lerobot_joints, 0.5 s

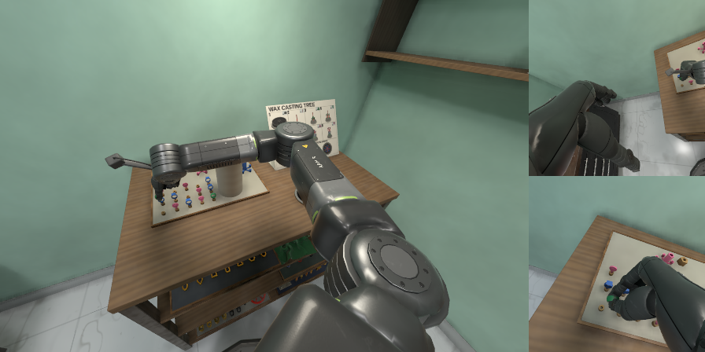R joints 95 42 -94 102 52 -71 104, 589 -159 101, 13 32 -94, 87 -50 -5, 0, tips 13 41 124, 19 50 125, 7 45 62, -10 42 56, -22 42 51. L joints 139 20 -67 88 97 -116 71, 367 50 510, 0 1 -100, -100 0 0, 96, tips 15 12 123, 21 -106 124, 4 -106 125, -13 -107 122, -28 -104 102. Torso joints 252. Head -49 37. Camera 97 -67 531, 48 -60 -64, -75 -66 6
{"right_j1.pos": 94.6, "right_j2.pos": 42.4, "right_j3.pos": -94.1, "right_j4.pos": 101.9, "right_j5.pos": 52.4, "right_j6.pos": -70.7, "right_j7.pos": 104.2, "right_grip.pos": 0, "right_thumb_x.pos": 12.9, "right_thumb_y.pos": 41.1, "right_thumb_z.pos": 124.4, "right_index_x.pos": 19.4, "right_index_y.pos": 49.9, "right_index_z.pos": 125.3, "right_middle_x.pos": 6.7, "right_middle_y.pos": 45.5, "right_middle_z.pos": 62.4, "right_ring_x.pos": -10.2, "right_ring_y.pos": 42.5, "right_ring_z.pos": 55.7, "right_little_x.pos": -21.9, "right_little_y.pos": 42.1, "right_little_z.pos": 50.7, "left_j1.pos": 139.1, "left_j2.pos": 19.7, "left_j3.pos": -66.5, "left_j4.pos": 88.0, "left_j5.pos": 96.8, "left_j6.pos": -116.2, "left_j7.pos": 71.1, "left_grip.pos": 100, "left_thumb_x.pos": 15.3, "left_thumb_y.pos": 12.0, "left_thumb_z.pos": 123.1, "left_index_x.pos": 21.1, "left_index_y.pos": -105.7, "left_index_z.pos": 124.2, "left_middle_x.pos": 4.0, "left_middle_y.pos": -106.2, "left_middle_z.pos": 125.3, "left_ring_x.pos": -12.5, "left_ring_y.pos": -106.9, "left_ring_z.pos": 121.5, "left_little_x.pos": -28.1, "left_little_y.pos": -104.4, "left_little_z.pos": 102.2, "t1.pos": 251.7, "pan.pos": -48.9, "tilt.pos": 36.6}

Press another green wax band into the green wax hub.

{"right_j1.pos": 104.1, "right_j2.pos": 58.8, "right_j3.pos": -88.6, "right_j4.pos": 111.5, "right_j5.pos": 68.2, "right_j6.pos": -75.1, "right_j7.pos": 89.6, "right_grip.pos": 0, "right_thumb_x.pos": 21.1, "right_thumb_y.pos": 57.6, "right_thumb_z.pos": 118.3, "right_index_x.pos": 19.5, "right_index_y.pos": 38.0, "right_index_z.pos": 120.3, "right_middle_x.pos": 6.7, "right_middle_y.pos": 45.5, "right_middle_z.pos": 62.3, "right_ring_x.pos": -10.6, "right_ring_y.pos": 42.8, "right_ring_z.pos": 55.3, "right_little_x.pos": -21.4, "right_little_y.pos": 41.7, "right_little_z.pos": 51.3, "left_j1.pos": 139.5, "left_j2.pos": 19.5, "left_j3.pos": -66.4, "left_j4.pos": 87.4, "left_j5.pos": 96.9, "left_j6.pos": -116.4, "left_j7.pos": 70.8, "left_grip.pos": 100, "left_thumb_x.pos": 15.3, "left_thumb_y.pos": 12.0, "left_thumb_z.pos": 123.1, "left_index_x.pos": 21.1, "left_index_y.pos": -105.7, "left_index_z.pos": 124.2, "left_middle_x.pos": 4.0, "left_middle_y.pos": -106.2, "left_middle_z.pos": 125.3, "left_ring_x.pos": -12.5, "left_ring_y.pos": -106.9, "left_ring_z.pos": 121.5, "left_little_x.pos": -28.1, "left_little_y.pos": -104.4, "left_little_z.pos": 102.2, "t1.pos": 248.6, "pan.pos": -48.9, "tilt.pos": 36.6}
